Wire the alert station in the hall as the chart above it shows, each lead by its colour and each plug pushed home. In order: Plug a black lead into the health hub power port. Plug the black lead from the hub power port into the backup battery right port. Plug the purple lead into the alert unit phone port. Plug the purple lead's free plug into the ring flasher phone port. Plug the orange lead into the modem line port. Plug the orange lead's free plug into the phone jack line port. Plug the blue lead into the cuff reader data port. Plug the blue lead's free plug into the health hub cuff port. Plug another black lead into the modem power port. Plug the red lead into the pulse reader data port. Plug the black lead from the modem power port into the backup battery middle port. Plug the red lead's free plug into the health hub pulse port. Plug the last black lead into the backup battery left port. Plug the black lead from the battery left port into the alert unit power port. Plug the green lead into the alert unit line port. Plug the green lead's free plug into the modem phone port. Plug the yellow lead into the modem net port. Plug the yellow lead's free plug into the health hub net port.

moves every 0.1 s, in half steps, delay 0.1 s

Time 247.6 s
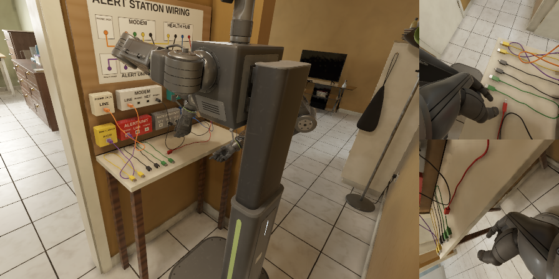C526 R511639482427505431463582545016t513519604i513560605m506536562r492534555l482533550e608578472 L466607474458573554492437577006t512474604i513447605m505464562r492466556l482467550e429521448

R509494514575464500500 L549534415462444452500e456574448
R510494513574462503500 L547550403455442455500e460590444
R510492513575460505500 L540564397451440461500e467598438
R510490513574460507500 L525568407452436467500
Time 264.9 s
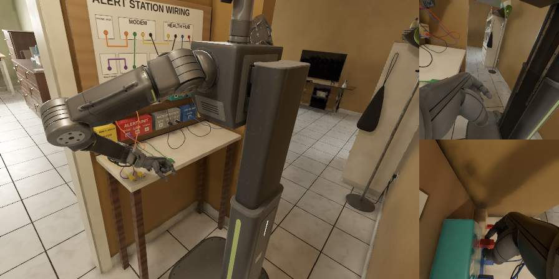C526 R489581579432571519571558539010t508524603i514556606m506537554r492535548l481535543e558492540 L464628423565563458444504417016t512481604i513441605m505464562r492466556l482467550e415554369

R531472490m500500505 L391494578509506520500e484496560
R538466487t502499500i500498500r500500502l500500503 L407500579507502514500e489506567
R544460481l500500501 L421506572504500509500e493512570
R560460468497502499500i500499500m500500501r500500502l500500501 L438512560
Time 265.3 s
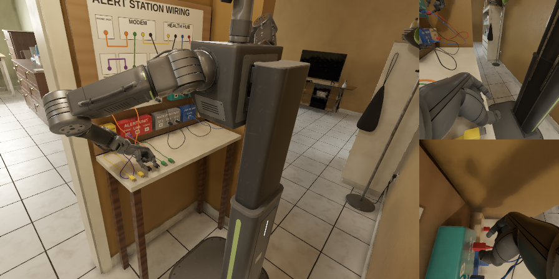C526 R494576578432570519571558539016t512520604i513560605m506537561r492534552l482533548e565490538 L443627436555573459440500420016t512481604i513441605m505464562r492466556l482467550e411553379

R573466453493506499500l500500501 L454516548
R588492432479522497500r500500502 L474512530
R598524417465538496500l500500501
R598554408454550495500
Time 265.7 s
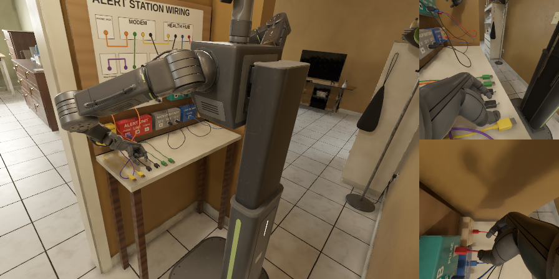C526 R507571571433572519573560533016t513519604i513560605m506537562r492534554l482533549e580489532 L433629446554574460440500420016t512481604i513441605m505464562r492466556l482467550e411555389

R594570403448554493500r500500501e541524489
R588578401445556491500e528520494
R584580401444556489500
R574580399443560491500
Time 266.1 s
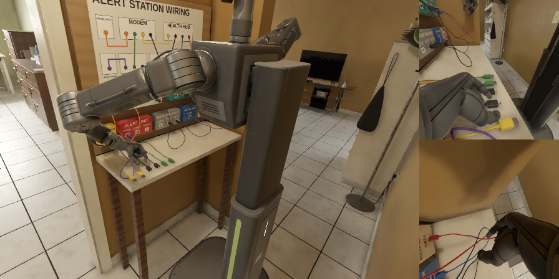C526 R524582554441579517579561490016t513519604i513560605m506537562r492534555l482533550e590493529 L433630446553574460440500420016t512481604i513441605m505464562r492466556l482467550e411556389

R563578400444564493500
R546574405446568499500
R531572415451570503500
R523574421455572503500
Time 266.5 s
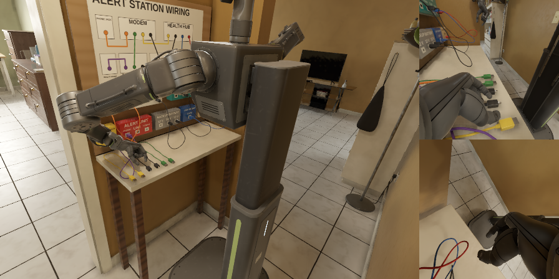C526 R536597536449586510567546442016t513519604i513560605m506537562r492534555l482533550e594499530 L433630446553574460440500420016t512481604i513441605m505464562r492466556l482467550e411556389

R519578423457574502500
R516580422458576500500
R511584420460576499500
R500586420462576498500
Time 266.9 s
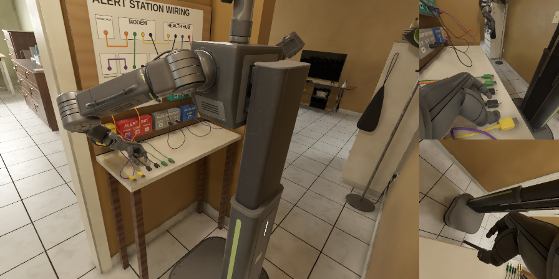C526 R540611522452587509530525408016t513519604i513560605m506537562r492534555l482533550e597509531 L433630446553574460440500420016t512481604i513441605m505464562r492466556l482467550e411556389

R489590424463576497500
R480594423464576495500
R476600421463576493500
R472604416463574487500
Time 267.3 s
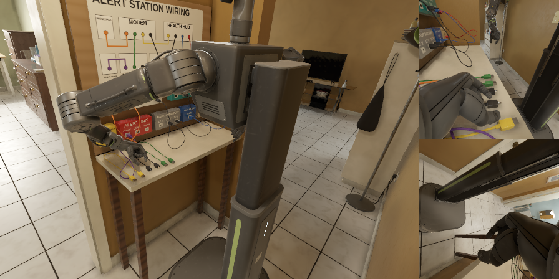C526 R539628508458591509482502402016t513519604i513560605m506537562r492534555l482533550e601527531 L433630446553574460440500420016t512481604i513441605m505464562r492466556l482467550e411556389

R468608413461570483500
R464608409459564477500
R461608408457556474500
R460606406456544468500
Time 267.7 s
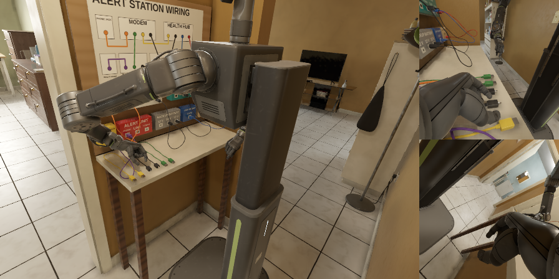C526 R534648493471596501440483422016t513519604i513560605m506537562r492534555l482533550e602552524 L433630446553575460440500420016t512481604i513441605m505464562r492466556l482467550e411556389

R459602409455532466500
R464586419456520463500
R471566434460512461500
R478538462468504464500
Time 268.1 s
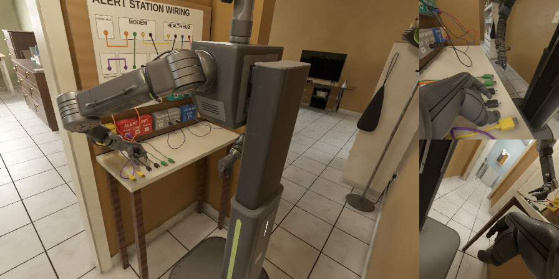C526 R527667475490597478420479444016t513519604i513560605m506537562r492534556l482533550e590572518 L433630446553575460440500420016t512481604i513441605m505464562r492466556l482467550e411556390

R485516487475500470500
hold
R499500503496500491500
hold
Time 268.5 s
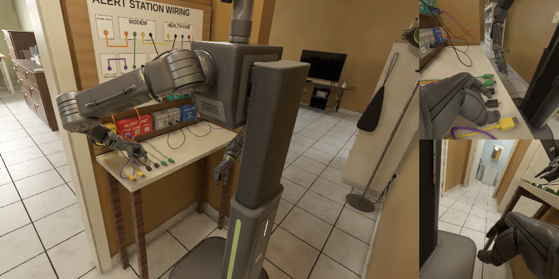C526 R524672470508592462416486448016t513519604i513560605m506537562r492534556l482533550e578577522 L433630446553574460440500420016t512481604i513441605m505464562r492466556l482467550e411556389

hold
R500498500
L505502502
L524518513500502500500
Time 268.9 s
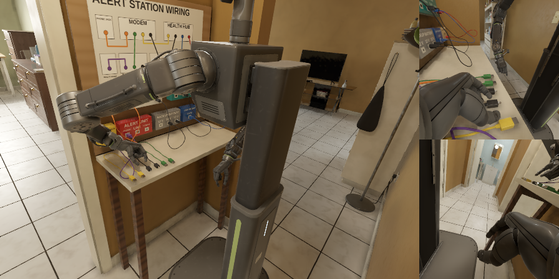C526 R524672470509592462415487448016t513519604i513560605m506537562r492534556l482533550e577577522 L433630446553574460440500420016t512481604i513441605m505464562r492466556l482467550e411556389

L540536523500504500500
L536542521
L519534513
L504524505
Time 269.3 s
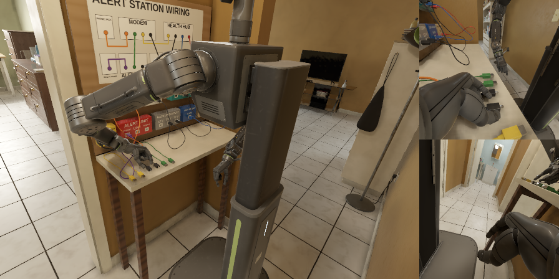C526 R524672470509592462415487448016t513519604i513560605m506537562r492534556l482533550e577577522 L438636450553574459438500421016t512481604i513441605m505464562r492466556l482467550e413560394

L500516500t501497500i500502500
L501510497t501495500i500504500
Lt500495500i500504500
L503502496t500496500i500504500
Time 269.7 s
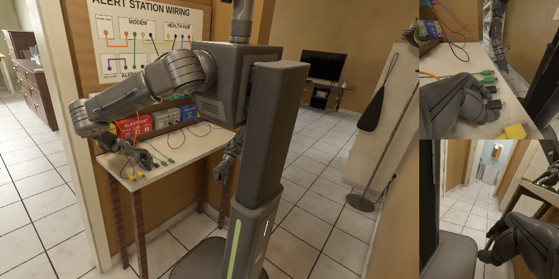C526 R524672470509592462415487448016t513519604i513560605m506537562r492534556l482533550e577577522 L438639450553574459438500421012t513477604i513443605m505464562r492466556l482467550e414562396

Lt500497500i500504500
L503500496t500497500i500504500
Lt500497500i500504500
L503496496t500498500
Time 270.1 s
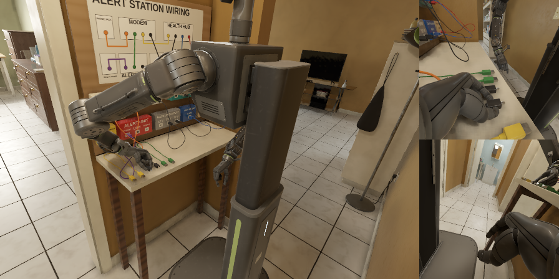C526 R524672470509592462415487448016t513519604i513560605m506537562r492534556l482533550e577577522 L438639450553574459438500421006t513474604i513447605m505464562r492466556l482467550e415562395

L503492496t500494498i501507498m500500499r500500499l500500499
L504484498t501487495i502513495m500500497r500500497l501500498
L502474499t502481493i503518493e491480495
L500464500m500500497l501500498
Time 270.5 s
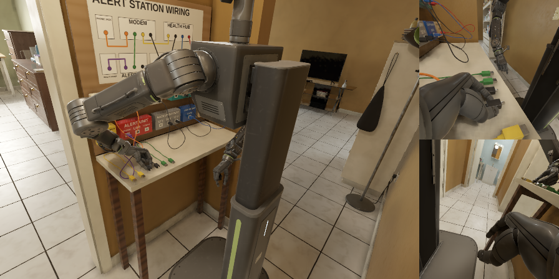C526 R524672470509592462415487448016t513519604i513560605m506537562r492534556l482533550e577577522 L439637450553574459438500421004t513473604i513449605m506464561r492466554l482467549e414562394

L498458501i503517493m500500497r500500498l501500498
L500470500r500500498
L500484500m500500497r500500498l500500498
hold
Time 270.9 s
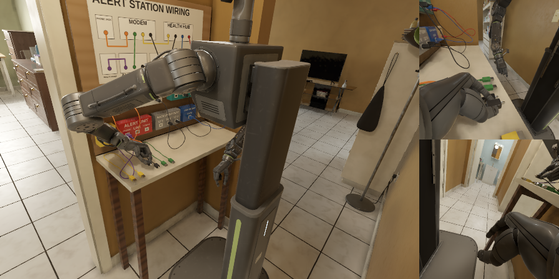C526 R524672470509592462415487448016t513519604i513560605m506537562r492534556l482533550e577577522 L439631450552575459438500421004t513472604i513449605m506463557r492466552l483467547e412557393

L501498497m500500497r500500498l500500498
hold
L503496496501502502500
L507480490503514512500m500499498r500499498l500499499
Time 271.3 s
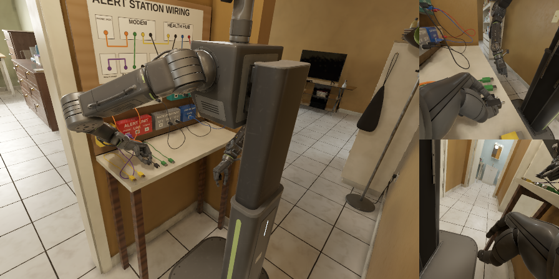C526 R524672470509592462415487448016t513519604i513560605m506537562r492534556l482533550e577577522 L438631450553574459438500421004t513472604i513449605m506463554r492466550l482467545e412557392

L509462481507530523500
L507444468510544535500
L505432460513554542500
L509428472519562544500r499499499l500499499e479428492
